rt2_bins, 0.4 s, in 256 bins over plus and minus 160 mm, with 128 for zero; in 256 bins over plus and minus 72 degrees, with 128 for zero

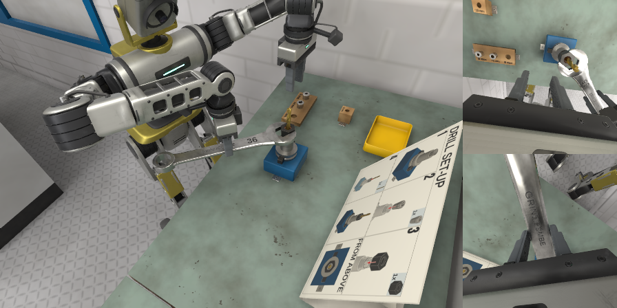R 362 -29 152, 0 0 -100, -88 48 0, 37. L 397 193 254, 0 0 -100, 21 -98 0, 40. Base. Camera 807 -340 713, -55 39 -74, 66 74 -9

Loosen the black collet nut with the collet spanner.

0 130 136 128 128 128 128 191 128 128 128 128 128 128 162 128 128 128
